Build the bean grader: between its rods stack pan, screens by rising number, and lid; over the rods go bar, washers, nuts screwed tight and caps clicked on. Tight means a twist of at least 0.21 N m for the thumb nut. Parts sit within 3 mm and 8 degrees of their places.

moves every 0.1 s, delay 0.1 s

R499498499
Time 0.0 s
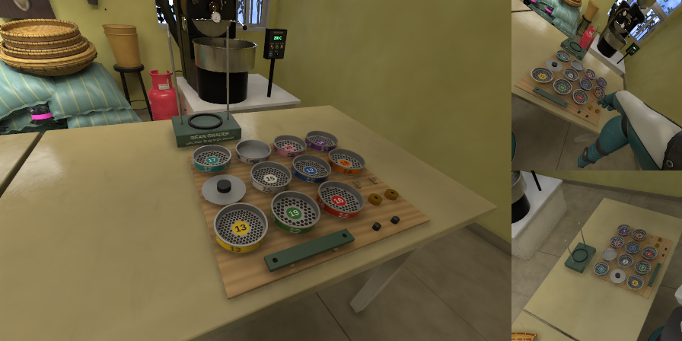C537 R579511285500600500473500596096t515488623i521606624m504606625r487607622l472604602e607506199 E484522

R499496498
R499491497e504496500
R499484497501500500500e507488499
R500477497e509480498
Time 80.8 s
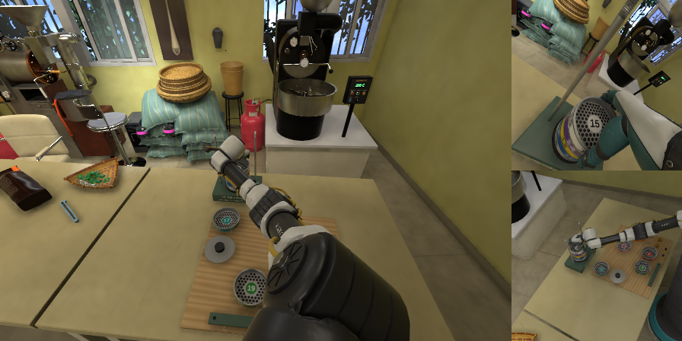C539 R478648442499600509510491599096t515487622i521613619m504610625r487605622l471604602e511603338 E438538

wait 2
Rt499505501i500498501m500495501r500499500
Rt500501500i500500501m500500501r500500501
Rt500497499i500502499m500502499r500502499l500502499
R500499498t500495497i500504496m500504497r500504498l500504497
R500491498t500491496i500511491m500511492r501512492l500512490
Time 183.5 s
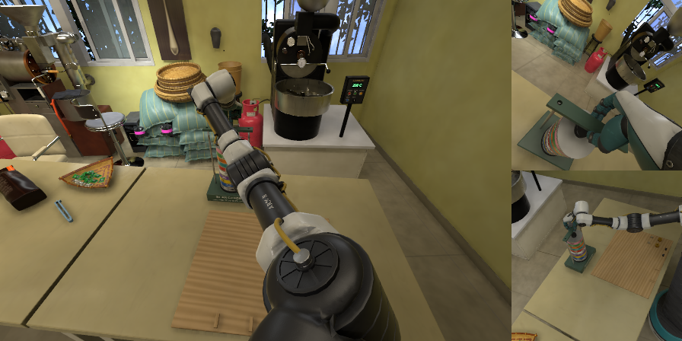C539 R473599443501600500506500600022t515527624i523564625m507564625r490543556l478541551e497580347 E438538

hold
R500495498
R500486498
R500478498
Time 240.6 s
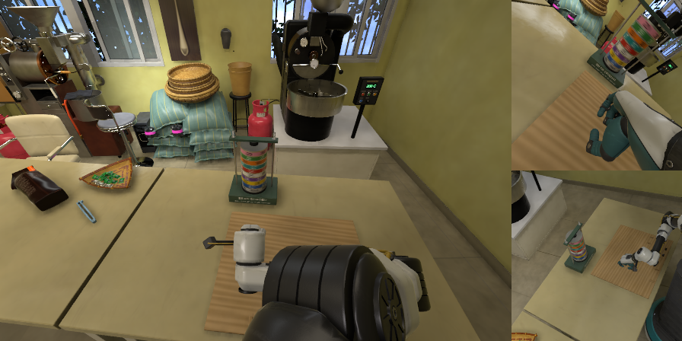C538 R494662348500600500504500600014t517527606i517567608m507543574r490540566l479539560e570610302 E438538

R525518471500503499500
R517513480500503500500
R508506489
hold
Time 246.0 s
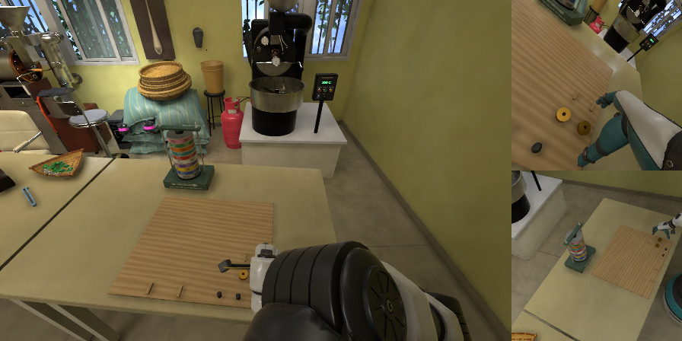C538 R504670338500600500509500600096t515490624i524603625m506602625r490540566l479539560e576611283 E438538

R498514501t500512500i500489500m500488500
R498514501t499511500i500489500m500488500
R498513500t499512500i500488500m500488500
R499513500t500513500m500488500
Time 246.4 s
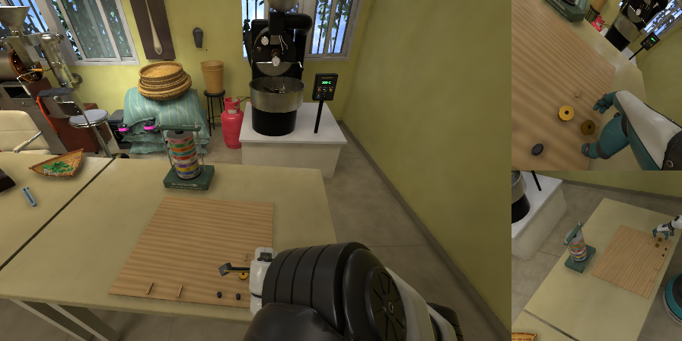C538 R504675339500600500509500600064t515506625i524584626m506586625r490540566l479539560e574614280 E438538

R499512500t500504500i499500500m500499500
R499511500t501512499i499496500m500495499r500500498l500500498
R498506499t500503500i500498500m500497500r500500501l500499500
Rt501507499i500494499m500494499r500500499l500500499
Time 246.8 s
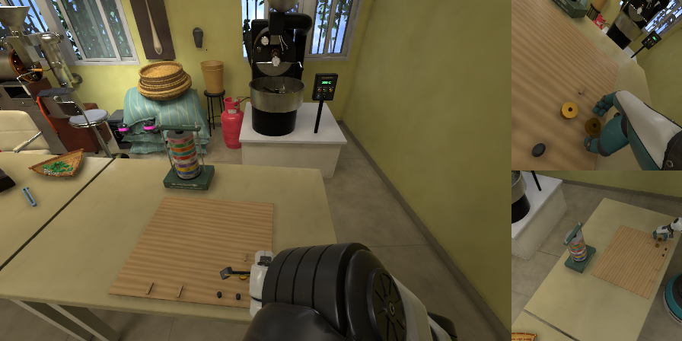C538 R504681339500600500509500600046t515518624i523578626m506579625r490540565l479539559e572616277 E438538

R499500499t500498500i501499499m500499500r500500501l500500501
hold
Rt500496501i500502501
Rt500503501i500496501m500496501
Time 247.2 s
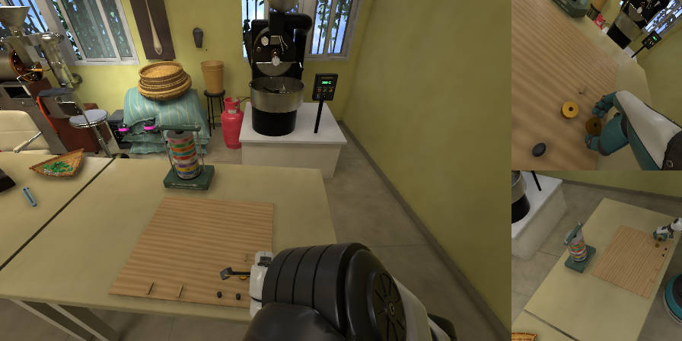C538 R504681339500600500509500600041t515520624i524576625m506576625r490540566l479539559e572616277 E438538

hold
Rt500505500i500494500
Rt500506500i500494500m500494500
Rt500507500i500494500m500494500
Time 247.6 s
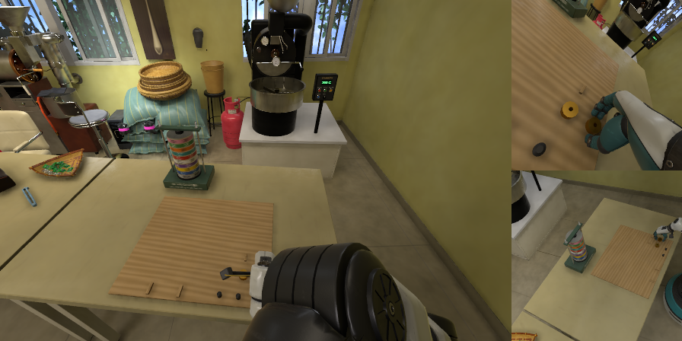C538 R504681339500600500509500600036t515521625i524571626m506572626r490540566l479539559e572616277 E438538

Ri500494500m500494500
Rt500508499i500494499m500494499
Rt500509499i500494500m500494500
Rt500504499i500496500m500494500
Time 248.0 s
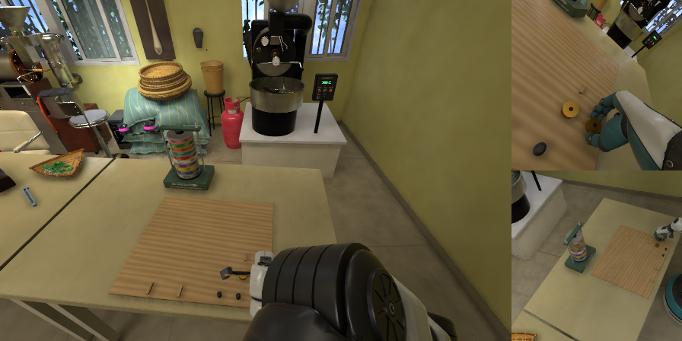C538 R504680339500600499509501600026t515524625i524564625m506565625r490540566l479539559e572616278 E438538

Rt500509498i499498499m500498499
Rt501516496i499495498m500496497r500500497l500500498
Rt502523493i498493497m500494496
Rt502521494m500493497r500500497l501500497
R499497500i499491498m500491497r500500497l501501497
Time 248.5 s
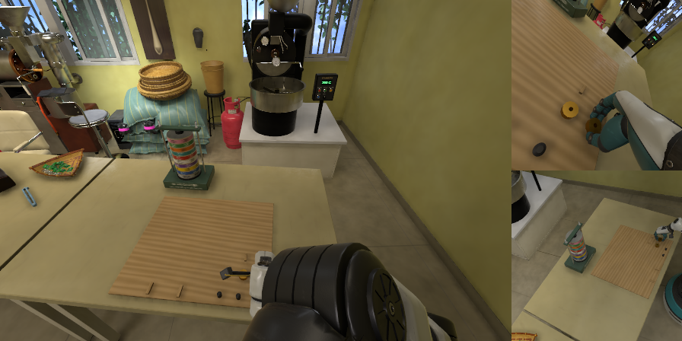C538 R504681339500600499509501600023t515526625i524563625m506565625r490540564l479539558e572616277 E438538

R499489500t501519495i499491497r500500497
R498480503t501515496i499492497m499492497r500500497l500500498
R494473512t501513497i499493498m499493498r500500497l500500498
R489471524t501514496m499493497l500500498
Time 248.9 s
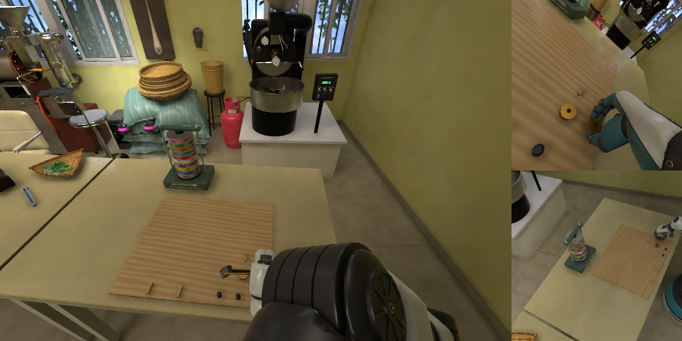C538 R504678339500600500509500600023t515526624i524563625m507565625r490540561l479540555e573614279 E438538

R484478537t501516496m500492497r500501497l500501498
R481487545t501518495i498491497m500491496l500501498
R481492548t502519495
R481493548r499501499l500501499
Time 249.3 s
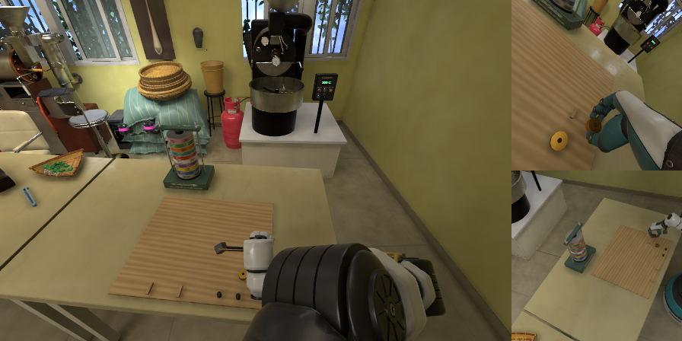C538 R499669352500600499509501600023t515526624i524563625m506565625r490541557l479541552e572608302 E438538

R481492548l500501499
R482492547r499502499
R483491545
R484492541
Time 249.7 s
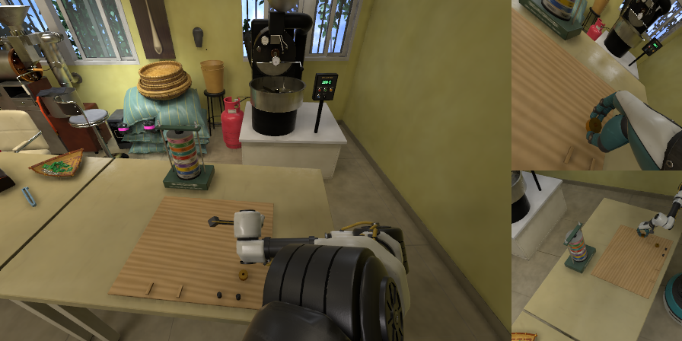C538 R492667371500600499509501600023t515526624i524563625m506565625r490542556l478542551e564605317 E438538

R487493531
R491496520
R495497509
hold
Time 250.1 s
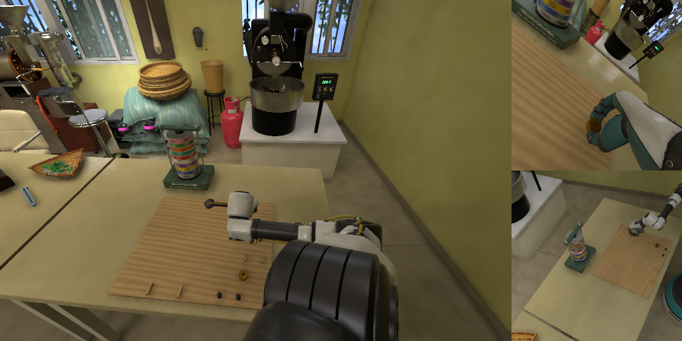C538 R487665385500600499509501600023t515526624i524563625m506565625r490543556l478542551e556607321 E438538

R500498499
hold
hold
B503500500
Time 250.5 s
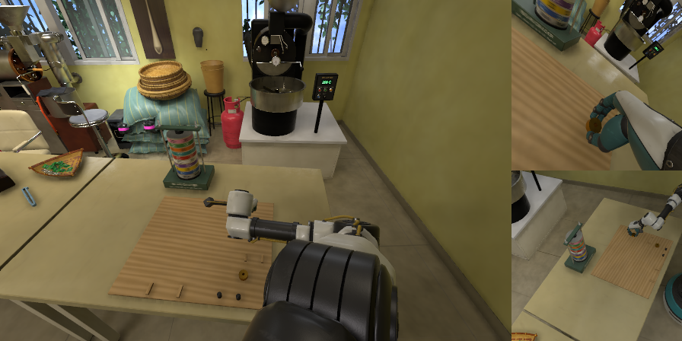C538 R487665386500600500509500600023t515526624i524563625m506565625r490543556l478542551e556608321 E438538

B509501500
B518502500
B526503500
B533504500
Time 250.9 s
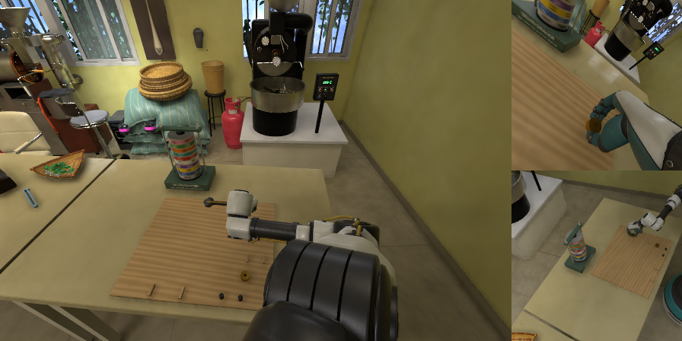C538 R486664386500600500509500600023t515526624i524563625m506565625r490543556l478542551e553608322 E438538

B538504501
B543504501
B547505500
B548505500
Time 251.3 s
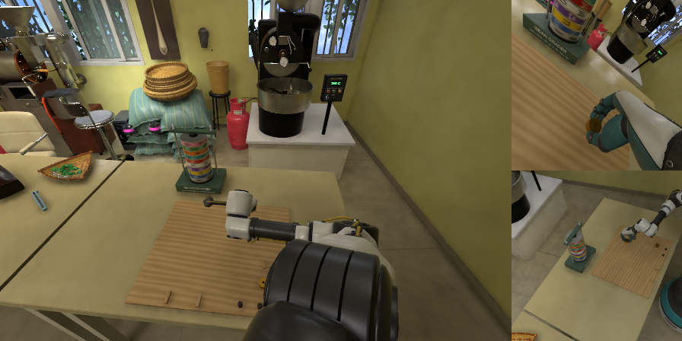C538 R486665386500600500509500600023t515526624i524563625m506565625r490543556l478542551e555608321 E438538

B549505501
B548505501
B545505500
B540505500
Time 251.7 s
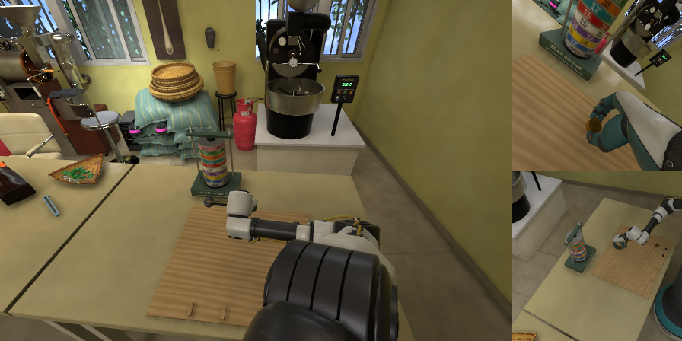C538 R487665386500600500509500600023t515526624i524563625m506565625r490543556l478542551e556608321 E438538

B535504500
B528503500
B521502501
B513501501
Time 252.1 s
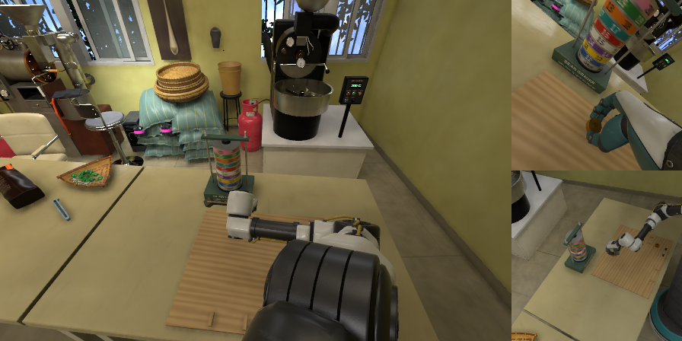C539 R487665385501600500509500600023t515526624i524563625m506565625r490543556l478542551e557608321 E438538

hold
hold
R501496498 B500500500
R496489502500501500500
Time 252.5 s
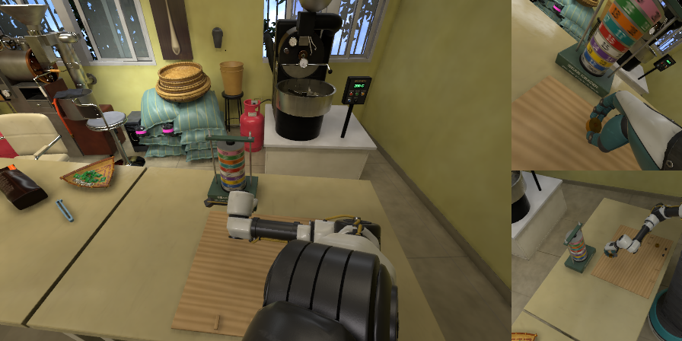C539 R487665385500600500509500600023t515526624i524563625m506565625r490543556l478542551e557607321 E438538

R490481508500502500500
R485469515500503500500
R483460519500505500500
R484453522500506499500
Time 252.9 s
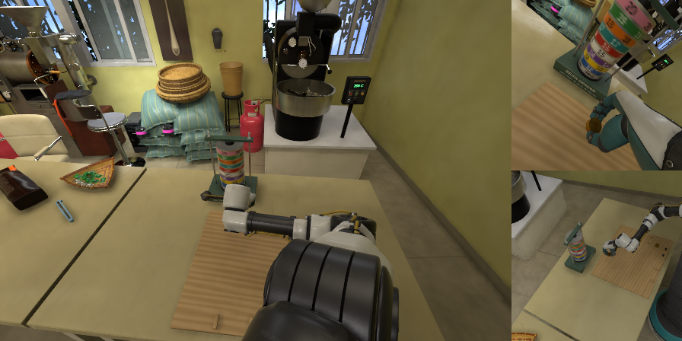C538 R484658389500600500511500599023t515526624i524563625m506565625r490543556l478542551e553606325 E438538

R488451522500506499500
R491449523500506500500
R494448524501507500500
R498448524501508500500
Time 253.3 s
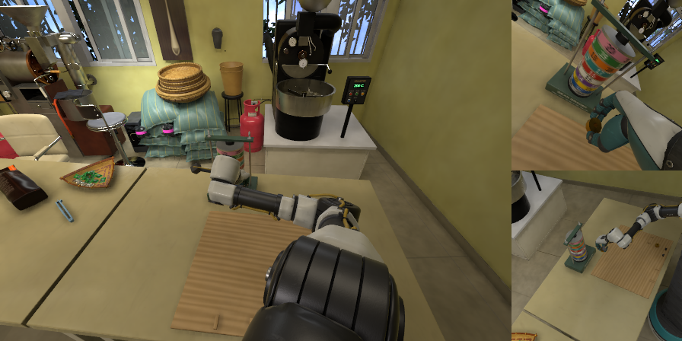C538 R480642397500600499519501598023t515526624i524563625m506565625r490543556l478542551e545601333 E438538

R500448525500508500500
R503450525500507500500
R505451527500507500500
R508451529501507499500
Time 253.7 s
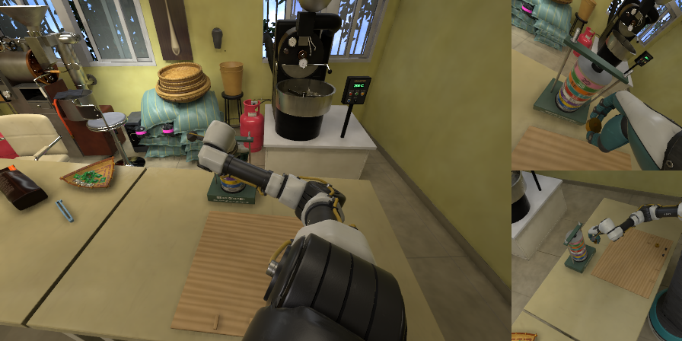C538 R479620408500600499530501595023t515526624i524563625m506565625r490543556l478542551e536596340 E438538

R509453530501506499500
R511457531501504500500
R515460534500503500500
R520465537501500500500
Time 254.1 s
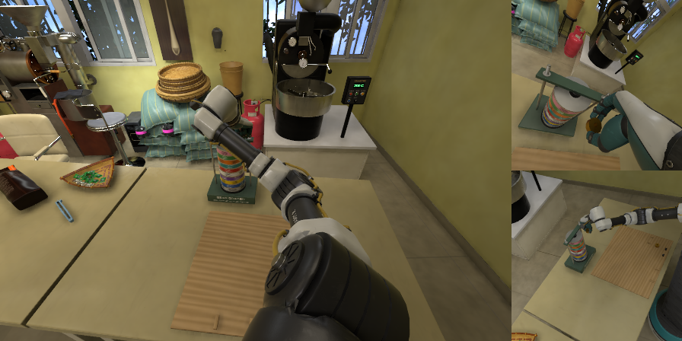C539 R482604419500600499537500593023t515526624i524563625m506565625r490543556l478542551e523592345 E438538

R522471538501498500500
R522480534501497499500
R518489527
R511502515
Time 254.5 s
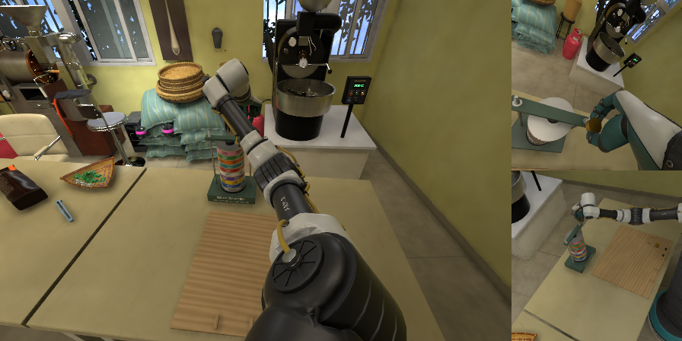C539 R491591436500600498536502593023t515526624i524563625m506565625r490543556l478542551e512582349 E438538

R504510505502499500500
R501509499
hold
R501498498
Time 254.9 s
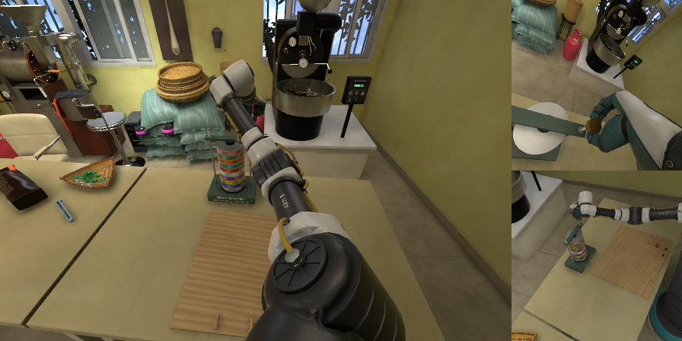C539 R494593440500600499535500594023t515526624i524563625m506565625r490543556l478542551e512581349 E438538

hold
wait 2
R501498498
R502498497
R503497497
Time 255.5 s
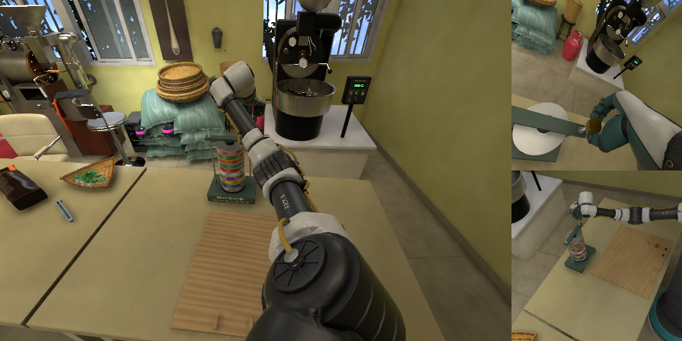C539 R494593440500600500535500594023t515526624i524563625m506565625r490543556l478542551e513581349 E438538

R502497497
hold
hold
R499503498
R497507498
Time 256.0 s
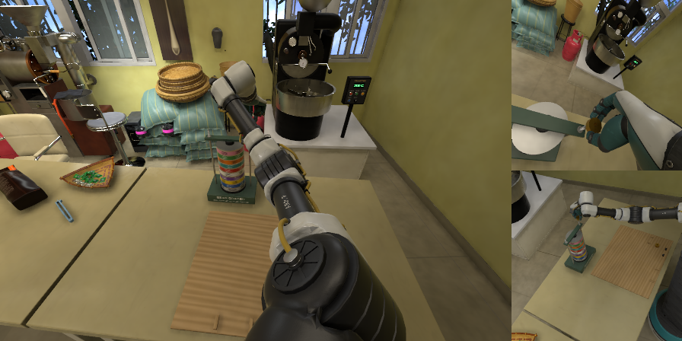C539 R494593440500600500535500594023t515526624i524563625m506565625r490543556l478542551e514581349 E438538

R497508498
R499505498
R500502498
hold
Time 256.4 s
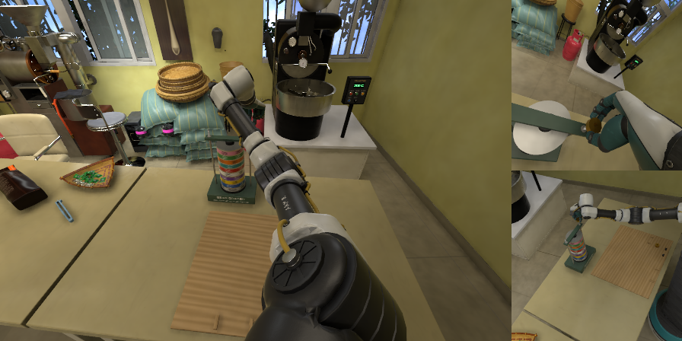C539 R493596440500600500535500594023t515526624i524563625m506565625r490543556l478542551e514583349 E438538

hold
R501498498
R501499499
R501501499
R500503498
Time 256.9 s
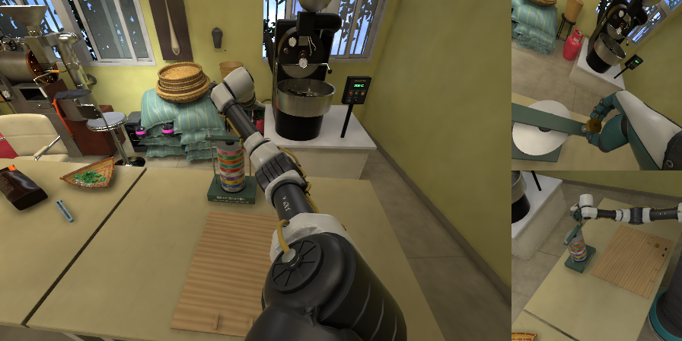C539 R494597440500600500535500594023t515526624i524563625m506565625r490543556l478542551e514583349 E438538

R500504497
R501503498
R501501498
hold
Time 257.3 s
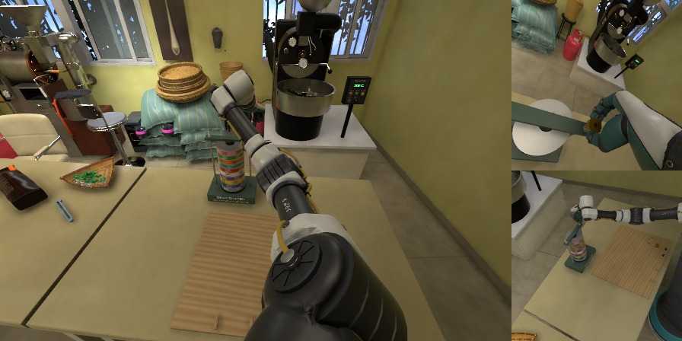C539 R493600440500600500535500594023t515526625i524563625m506564625r490543556l478542551e515584348 E438538

hold
hold
R501502498
R501507498t501518495i499491497
R501509498
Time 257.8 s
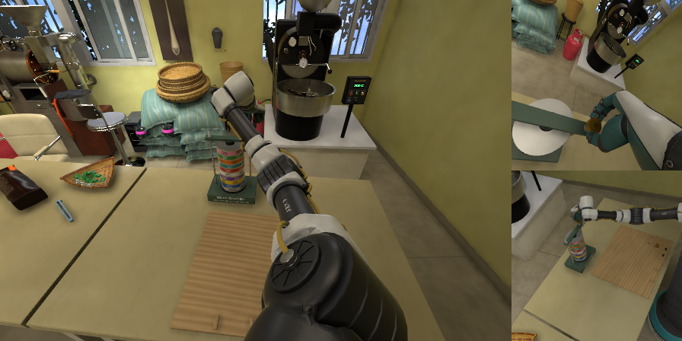C539 R493600440500600500535500594023t516526625i524563625m506564625r490543556l478542551e515584348 E438538

R501508498
R501505498
hold
hold
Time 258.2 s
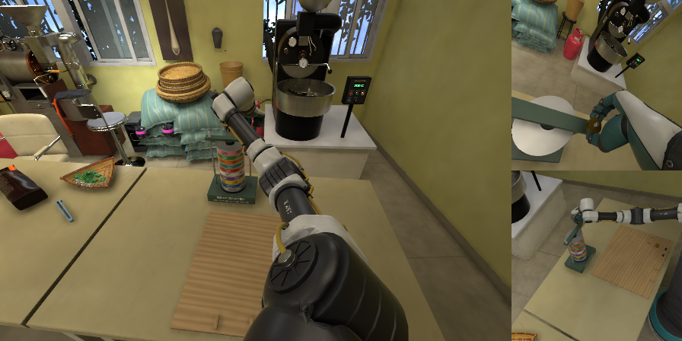C539 R493604440500600500535500594022t516526625i524562625m506564625r490543556l478542551e516586348 E438538

Rt500514497i498494498m500493498
R502497498t500505499i499498499m500498499
R503497500501500499500t500499500i500501500m500501500
R504498503502500499500t500497500i501503500m500503500
R504498505503500499500t500496499i501505500m500506500
R504499506504500499500t499487499i500518500m500516500r500500503l501498502
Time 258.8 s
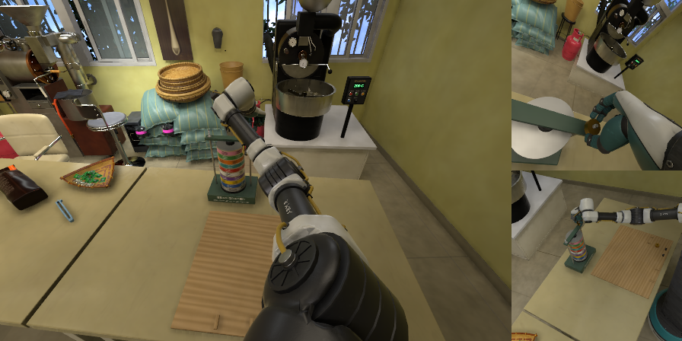C538 R494604442501600501535498594031t516520625i525564625m506566625r490543556l478542551e516586348 E438538

R505499506504500499500t498486498i499519500m500517500r500499504l500499503
R504499505503500499500t498488499r500498507l501498506
R503499502502500499500t498493499r500499504l500499504
Rr500501504
